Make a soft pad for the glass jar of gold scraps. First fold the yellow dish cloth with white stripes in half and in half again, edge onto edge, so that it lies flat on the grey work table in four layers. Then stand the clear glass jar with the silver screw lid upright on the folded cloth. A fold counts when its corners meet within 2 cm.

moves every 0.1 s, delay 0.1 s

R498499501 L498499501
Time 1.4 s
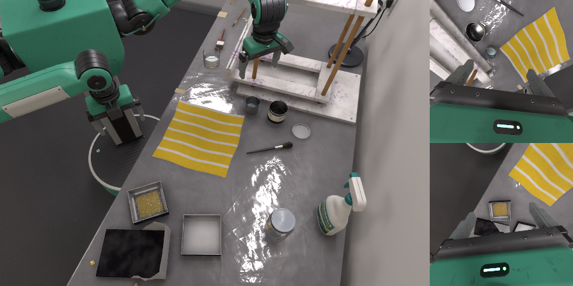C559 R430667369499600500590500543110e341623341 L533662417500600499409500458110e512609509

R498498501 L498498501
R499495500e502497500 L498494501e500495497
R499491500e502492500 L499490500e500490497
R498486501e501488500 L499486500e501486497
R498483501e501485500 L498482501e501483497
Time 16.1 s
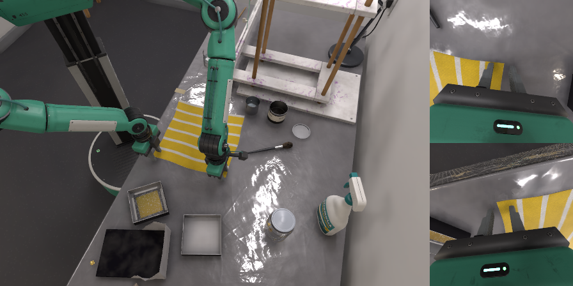C559 R440737382516599494535500594032e359630358 L505737358517598494465500406032e500620430

R499509501500500500500 L499509500e490508493
R499511500 L499510501e492507494
hold
hold
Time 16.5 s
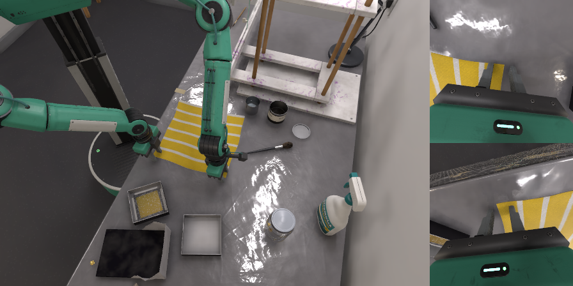C559 R440737382516599495535499594031e359630359 L505737358518598494465501406032e498620428

hold
R498506500499500501490 L499506501499500500489
R498503500499500501479 L499503501499500500478
L499502501
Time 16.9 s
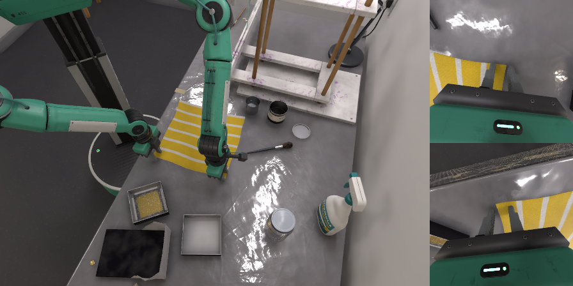C559 R441737382516599495535499594011e359630358 L505737358518598495465501406011e499620429

R498503499
hold
R498503499499500500495 L499503501499500500495
R498503499499500500495 L499503501500500500495
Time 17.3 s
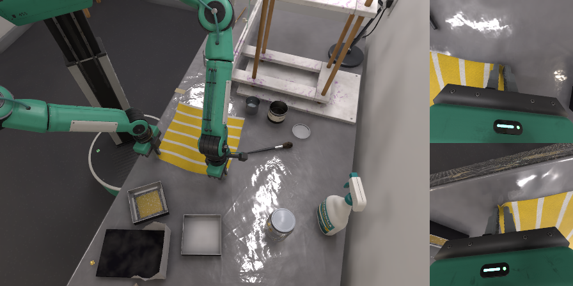C559 R441737382516599495535500594003e359630358 L505737358517598494465500406003e499619429

hold
hold
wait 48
R497501499 L498501501
R497492497 L497492499500500501500
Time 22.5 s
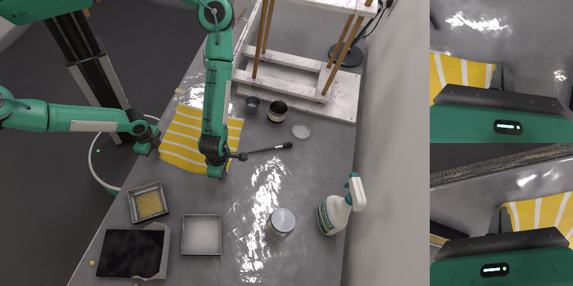C559 R440737382516599494535500594003e359630358 L505737358517598494465501406003e499619429

R496481495 L497481495
R495469492499501500500 L496468491500500503500
R493463489498501501500 L493462489501500505500
R493461487498500501500 L492461487501500507500e505483497
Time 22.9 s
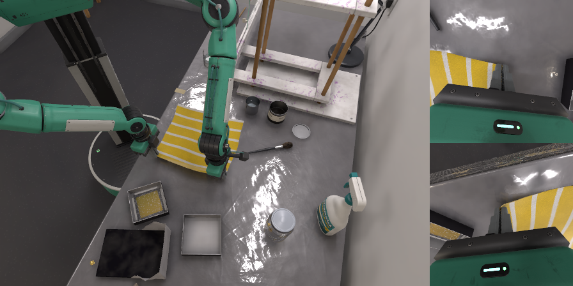C559 R439727378515599493536502593002e357622352 L504726354513599495465500406003e503613430

R493462485498500501500 L492462485502500509500e502485495
R492463483498500501500 L492463483502500511500e499490493
R492465483497500502500 L492465482502500512500
R493468484497500502500 L492469484502500511500
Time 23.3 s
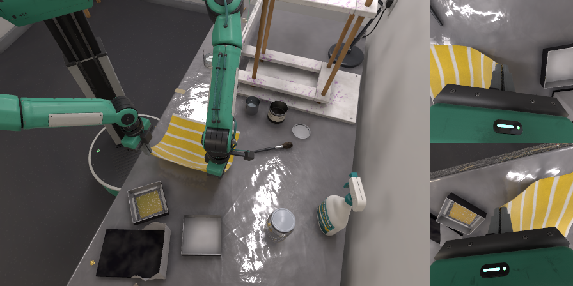C559 R437713372514599490535505593002e353611345 L501713348500600497465497406003e504607429

R494475489497500501500 L493475489502500509500
R498489501497500500500 L499488503501500502500
R504504515498500499500 L506502520500500494500
R508514526497500499500 L510513530500500489500
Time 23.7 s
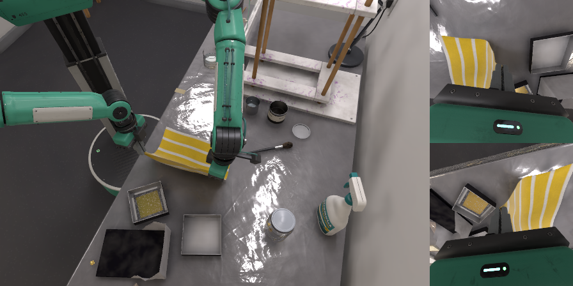C559 R436705369513598486535509593002e354607344 L500705346492600499465496406003e506606430

R510519529496500498500 L512518533500500487500e508497510
R510523530497500498500 L511523533500500488500e506499509
R509525528497500498500 L510524531500500488500
R508526527497500498500 L509525529501500489500
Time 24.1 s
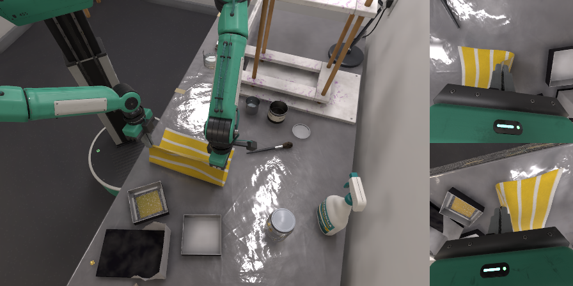C559 R441715383516597481536513593002e362615352 L506715361512599499465503406003e510605436

R508526527497500498500 L509524528500500489500
R507524525497500498500 L508523526500500490500
R506519521498500498500 L506519521500500492500
R503510512 L503510512
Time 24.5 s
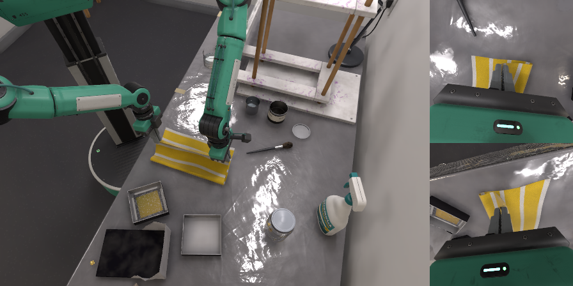C559 R444725393518596477536515592002e368624360 L509725371525597500466508406003e510608438

hold
hold
hold
L499499501
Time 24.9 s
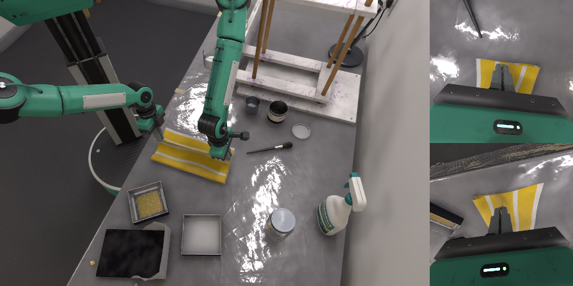C559 R445726394518596477536515592002e368625361 L510726372526597500466509406003e510609438

R499501503499500499500 L500500503500500498500
R501505511498501498500 L501504510500501493500
R502509518497502496500 L501508516500502488500
R503511522497502495500 L502510519500502486500
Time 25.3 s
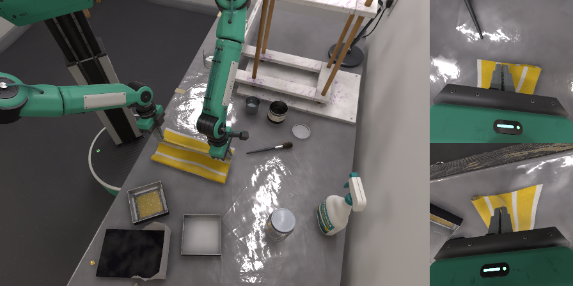C559 R445728397520595475537516591002e370627364 L510728375532595500466511407003e510610438

R503512522497501495500 L502510519500502486500e495515502
R503510519497501496500 L502509516500501489500e495516502
R503508516497501497500 L502507514500501492500
R502506513 L502505511500501495500
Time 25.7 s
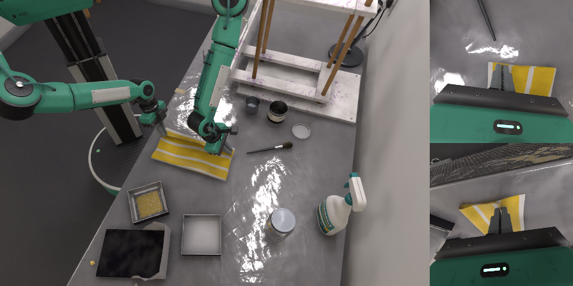C559 R447733406526592470541517590002e372633371 L512733383549587499467518407003e508614439

R501505509 L501504510
R500502505500500499500 L500502506500500499500
R499500503500500499521 L499500502500500499521
L499499501
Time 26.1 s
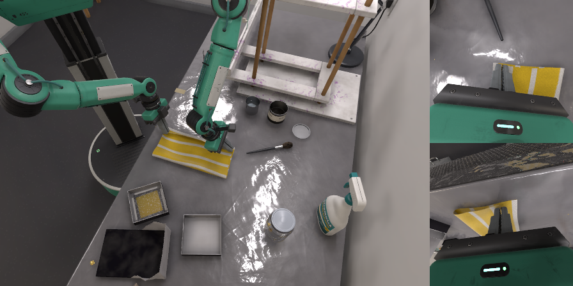C559 R448735409527591470541518590002e373634373 L512734385551586499467519408003e508615440

R499499502
L499499503
R500499503 L500499503
hold
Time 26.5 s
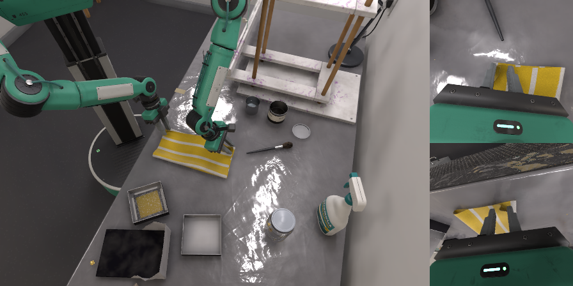C559 R448735409527591470541517590023e373635373 L513734386552586499467519408024e509615441

L499498501
hold
hold
hold
R501491505 L501491505
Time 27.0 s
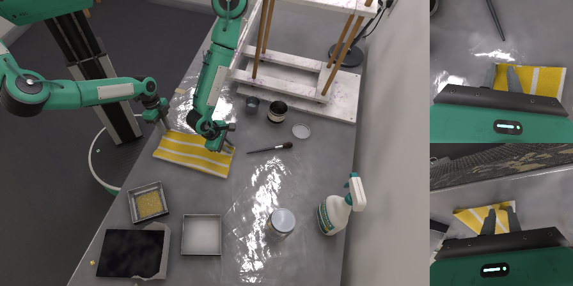C559 R448735409527591470541517590023e373635373 L513734386552586499467519408024e509615441

R502482508 L502482510e510493513
R502472508502502499500e500491493 L500471512502502501500e515489521
R500468504504505499511e494490486 L495465512503505502511
R495472494509511498500 L485465514506511504500
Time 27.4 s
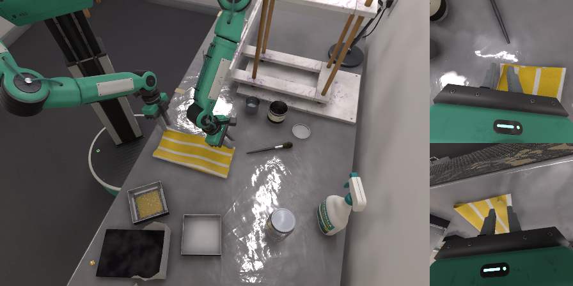C559 R449724412527592472544514589032e373631370 L513724390550587499463520409027e515609449

R491479487515517496500 L474470518510517506500
R488486482518521496500 L469475520512520507500
R488490483518522497500 L469479520511521507500
R489493483518522498500 L469481521511522508500e507489514
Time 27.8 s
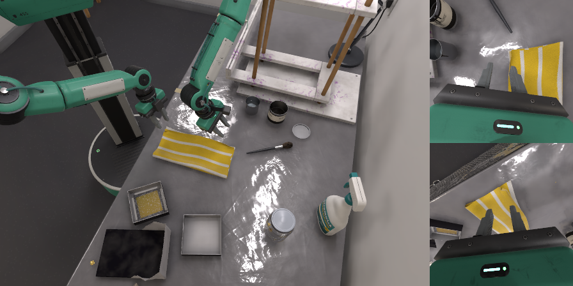C559 R446718406525596485565495576034e361631360 L503713397543590499441527424035e519601455

R490494484518521498500 L470483521510522508500e506493515
R489495483517521500500 L469486519509522508500
R488497483517521501500 L467489518508522508500
R490498483517522502500 L466492516508522508500
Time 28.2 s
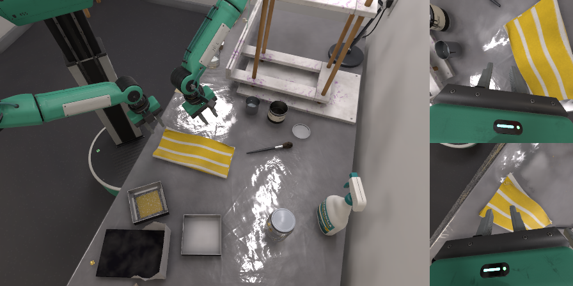C559 R442716399523597503585479548034e348634355 L490707405531595499417527451035e521598460

R490500483517522503500 L464497514507523508500e500501500
R491503484517521504500 L461503513506523508500e497511498
R492505484517521505500 L460509512506523508500
R494507485517521506500 L458516510505523508500
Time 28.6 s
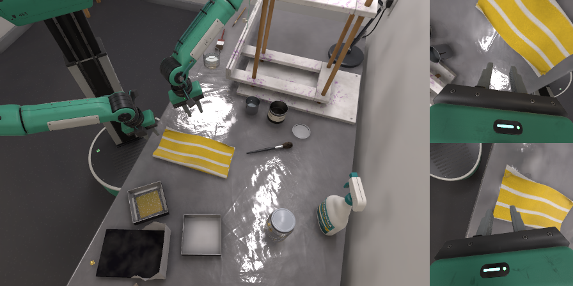C559 R438717391521596520596476513034e340638354 L474707410520598499403519485035e521600459

R495509486516520507500 L456522507504522507500
R495512486515519507500 L455528504503521507500
R496513488514517507500 L458530501502519507500e482522471
R498512491511513506500 L463529500501516506500e482523477
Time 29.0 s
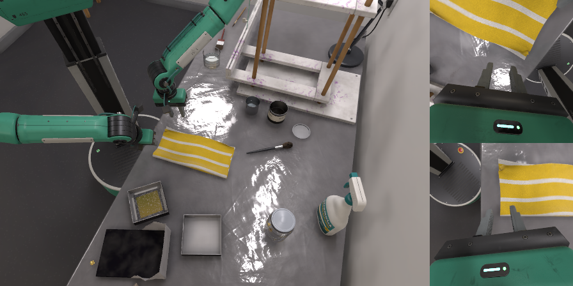C559 R437722385519591536597488480034e338642357 L456717412509600500402509517035e515609448

R499509495508510505500 L471524499501512504500e485527490
R499505498 L483514500500506502500e492520500
R499502500501502501500
hold
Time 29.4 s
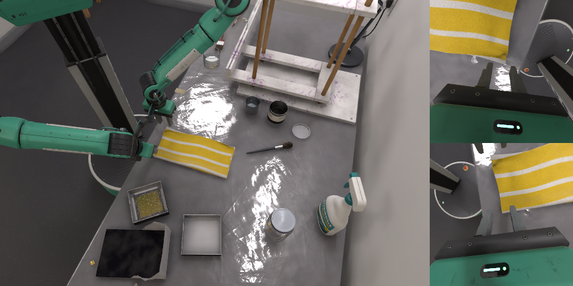C559 R437725383518588543595497468034e339644359 L446726412504600500405504532035e511617446

L499499500500500500500
hold
L499500500500500500477
L499503496501500501500
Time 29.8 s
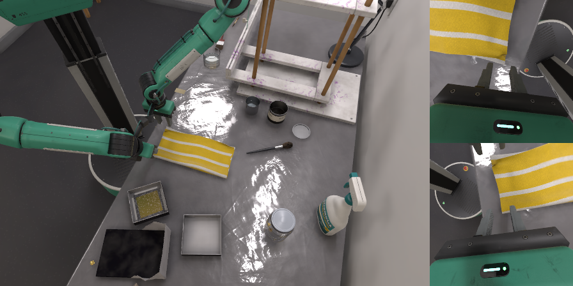C559 R437726383518588543594497467034e339644359 L446726412504600500405504532031e511617446

L499507492502500502500
L499510491502500502500
L499512492502500501500
L499512495
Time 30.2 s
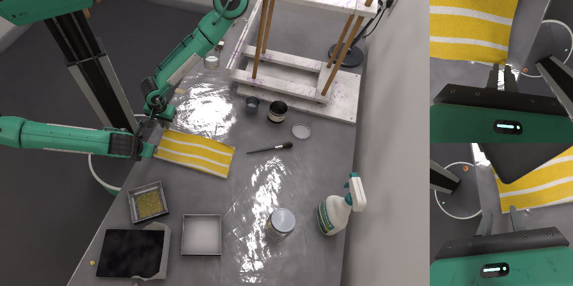C559 R437726383518588543594497467034e339644359 L447731408501600503405500532012e509619443

L499511498
L500509502
L500507505500500500500
L500506506
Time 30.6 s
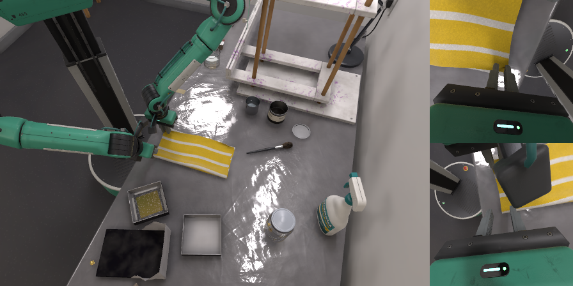C559 R437725383518588543594497467034e339644359 L447735408501600503405500532012e507621443

L501505505
L501505505
L501505505
L500504505
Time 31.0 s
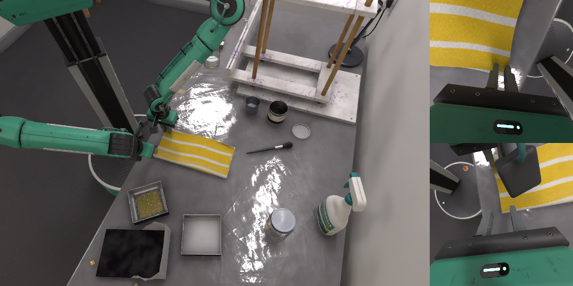C559 R437725383518588543594497467034e339644359 L448737410501600503405500532012e507622444

R499499501 L501503506
L501503506
L501504506
L501504505501500500500
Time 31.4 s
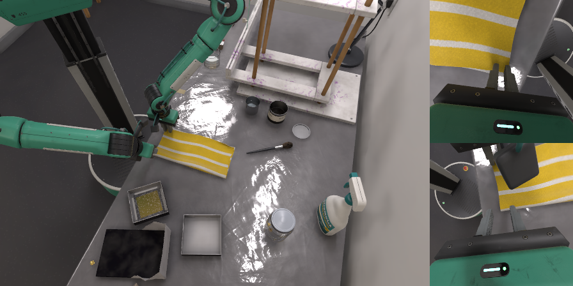C559 R437725383518588543594497467034e339644359 L448737411501600503405500532012e508622446

hold
hold
L499495502e501496497
L498486501500500500523e503491497
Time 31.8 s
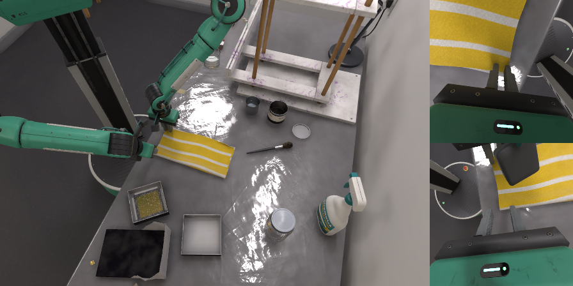C559 R437725383518588543594497467034e339644359 L448737411501600503405500532012e508621446

L495480500
L493479500
L494486500
hold
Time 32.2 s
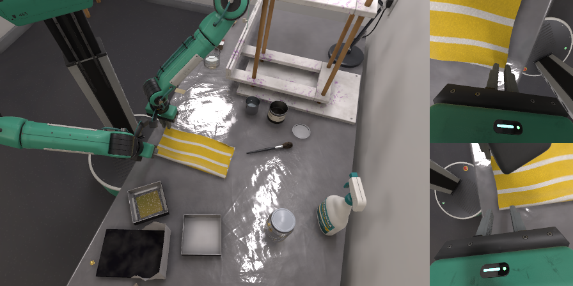C559 R437725383518588543594497467034e339644359 L446730411500600503405499532020e510618446

hold
hold
L499499501
hold
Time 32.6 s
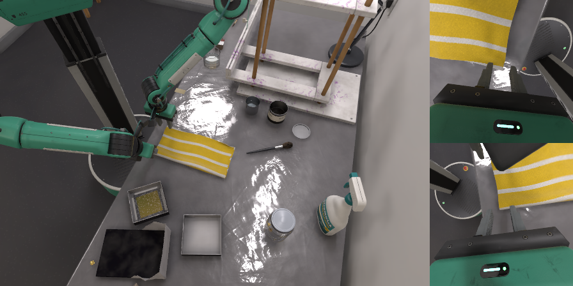C559 R437725383518588543594497467034e339644359 L446729411500600503405499532035e510618446

hold
hold
R502510508500499499500 L499506502500499498500
R505520515500498499500 L499514503500498497500
R505524515500498500500 L499517503499498497500
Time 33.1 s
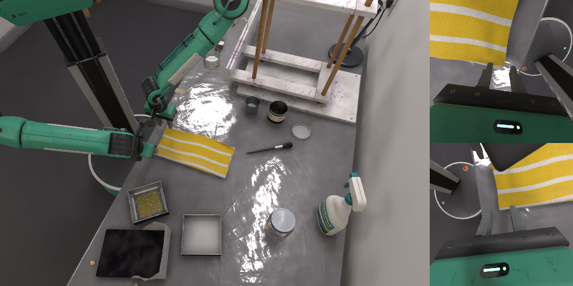C559 R438730386518588544595496469034e341646362 L446732412503600503405501530035e509620445

R504520510500498500500 L500515502
R501517506 L499514502
R500512503 L499511501500500499500
R498507501 L498506500
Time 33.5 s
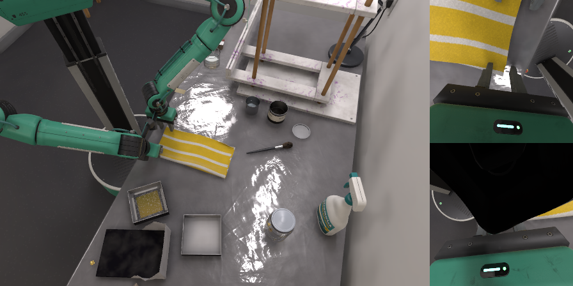C559 R439737389517588544595497471035e345649366 L446737412504600502405503530035e507624445

hold
L499506500
hold
R498504501
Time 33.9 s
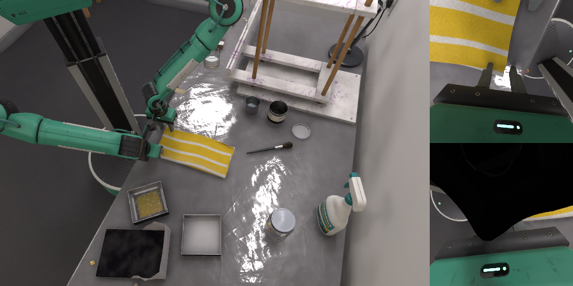C559 R440737389517588544595496471034e345649366 L446737412504600503405503530034e507624445

R500503500 L501504500
R502502500499500500492 L503503499500499500492e500498497
R504502499 L505503498
R505502499500500500491 L506503498500500500491
R505502499 L507503499
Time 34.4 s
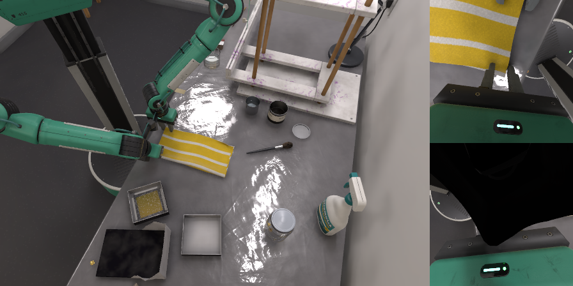C559 R441737388518588544595496471018e347649367 L448737412504600502404504529018e507622445

R504502499500500501491 L506503500500500500491
R504502498 L506503500
R503502498 L505504500
L504504501
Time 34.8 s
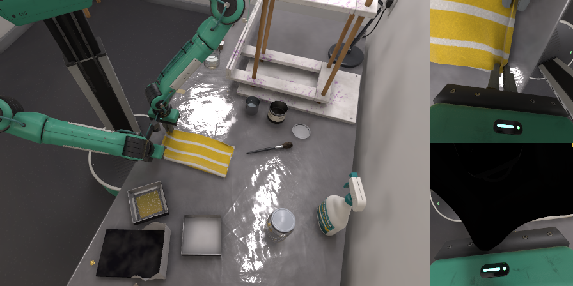C559 R443737388517588544596496471008e350648368 L450737411504600502404503529009e508622445

R500502499
hold
L501503502
hold
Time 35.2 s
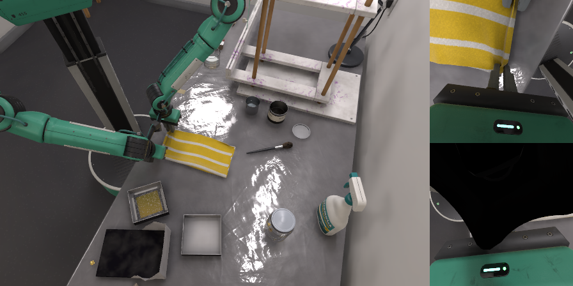C559 R444737388517588544596496471008e350648368 L451737411504600502404503529009e508622446

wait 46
R498501500 L500502502
R495491501 L497493503
R491479503500501499500 L493481505501500499500
R487468505501501496500 L487468506
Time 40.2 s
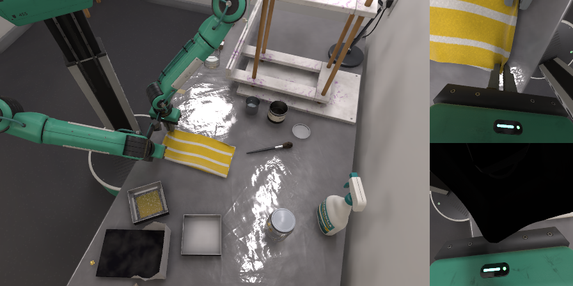C559 R442731388518588544595495470008e346647365 L449732412505600503404504529008e509620446

R482463508502501495500 L482462507500500498500e504486496
R479462509503501494500 L480461508500500497500e503486493
R479464510504501492500 L479463509500500497500e500489491
R478465510505501491500 L478464509501500497500
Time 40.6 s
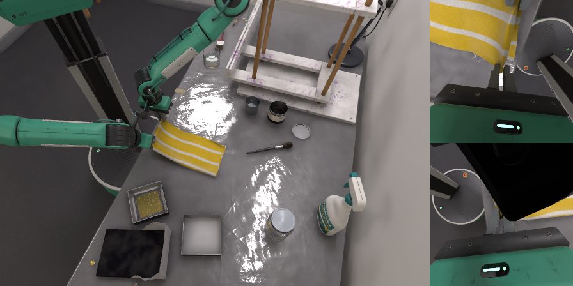C559 R435718391526584547594488468008e331644357 L442718415507600502405506529008e511615444

R478466510505501490500 L478465509501500497500
R479470509504501491500 L479469509501500497500
R483476508504501492500 L483475507
R498488501503501495500 L498487500501500500500
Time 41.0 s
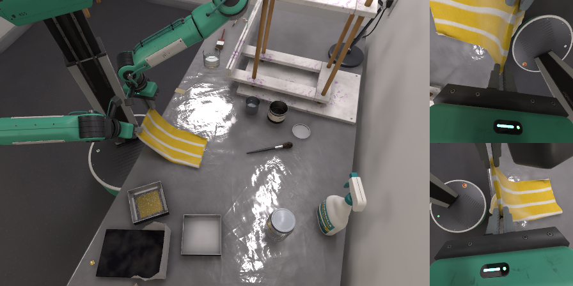C559 R426704394539577551591477465008e315643354 L433704418511599504405510529008e509613440

R514498492502501498500 L513498493503500502500
R523502489 L522504490504500503500e509486507
R523503489 L522504490504501503500
R513501493 L513501494
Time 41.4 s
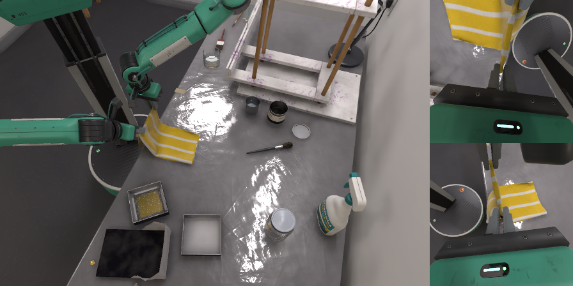C559 R434705390539576552591478464008e321644355 L441705414508599508405505530008e512608442

R503500498500501500500
hold
L497499501
hold
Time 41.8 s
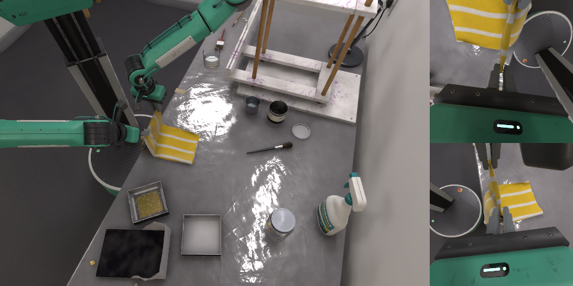C559 R435705389540576552590478464008e322644355 L442705414508599508405505531008e513608443

hold
L500501500
R500500500 L500501501
hold
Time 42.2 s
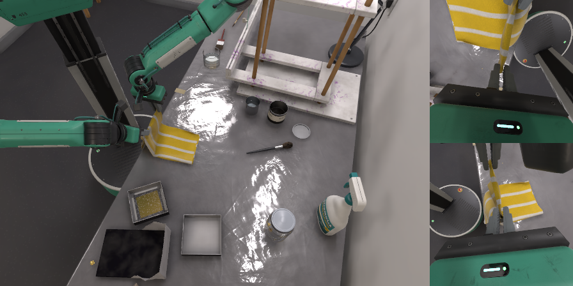C559 R436706389540576552590478464008e322644355 L443706413507599508405505531008e513608443

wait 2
R499499501
R496499502 L497500501
R486500506500500502500 L487500505500500501500
R474502509501499504500 L475501508501500502500
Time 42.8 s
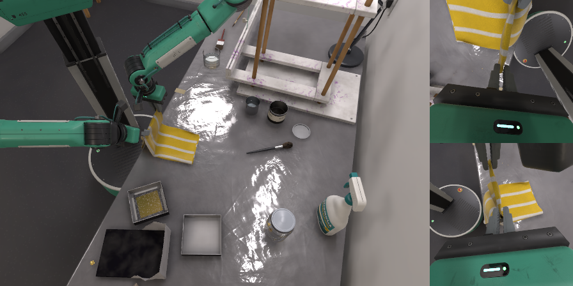C559 R434706390539576552591479464008e321644355 L441706414507599509405504530008e512609442

R467503511501499505500 L468503510501501503500
R465505512501499506500 L466506511501501503500
R466509513501499506500 L467509511501501503500
R467512512501500506500 L468512511501501503500e483518486
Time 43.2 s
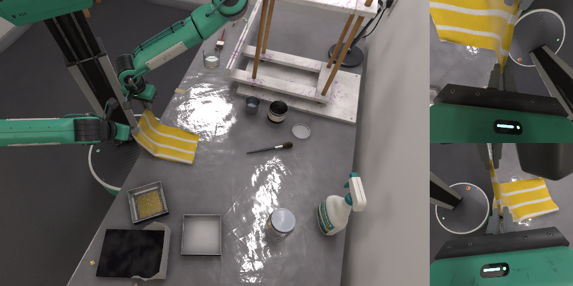C559 R422708394533578553592486464008e312643354 L429708418503599510405500532008e506616437

R468515511500499507500 L470515511501501503500e482519487
R470517511500499507500 L471517510501501503500e483520490
R472521511500499506500 L473521510501500503500e483522494
R473524511500499506500 L475523509501500503500
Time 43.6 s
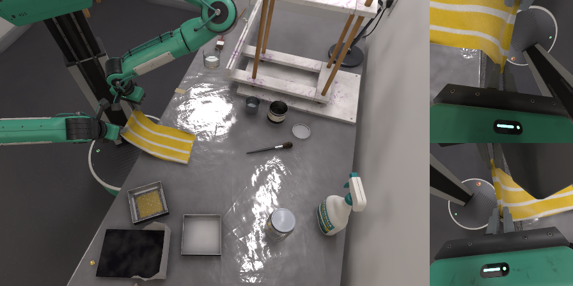C559 R408715398525581554594495465008e305644355 L416715422499599512406495533008e499625433

R476526509500498506500 L476525508501501503500
R478527508500498506500 L479527508500501503500
R483524506500499505500 L484525506500500503500
R488519504500499503500 L489519505
